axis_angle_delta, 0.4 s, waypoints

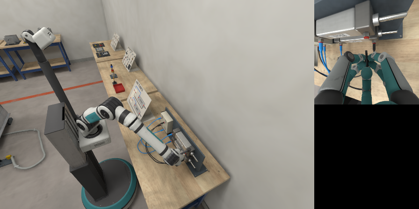R 548 -422 174, 44 31 -84, -73 -43 -54, 18, tips 0 -18 147, 17 -6 147, 9 8 145, 12 -17 93, -8 -4 141. Base. Camera 197 -819 1090, 33 68 -65, 90 -43 1

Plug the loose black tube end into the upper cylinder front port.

position: 0.0 0.0 0.0; rotation: 0.22 0.97 -0.03 0.6; gripper: 0.3; thumb: 0.0 0.0 0.0; index: 0.0 0.0 0.0; middle: -1.2 -1.0 -0.9; ring: 0.0 0.0 0.0; little: 1.2 0.7 -1.0
base: 0.0 0.0 0.0
